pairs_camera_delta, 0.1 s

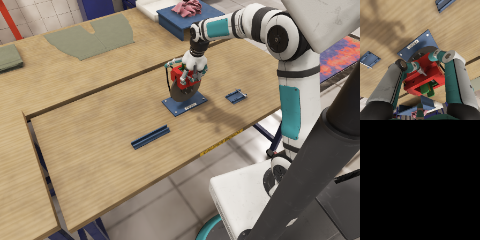R 46 -193 1079, -13 50 86, -55 -76 36, 151, tips 0 -16 147, 41 -13 147, 69 94 130, -69 95 130, -40 -13 147. Base. Camera 892, -2 -67 -74

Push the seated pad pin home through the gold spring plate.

position x=-1 y=-3 z=+2 grip=+1 thumb thumb_x=+0 thumb_y=+0 thumb_z=+0 index index_x=+2 index_y=-1 index_z=+0 middle middle_x=+0 middle_y=+0 middle_z=+0 ring ring_x=+0 ring_y=+0 ring_z=+0 little little_x=-2 little_y=-1 little_z=+0 | base forward=+0 left=+0 turn_left=+0.0
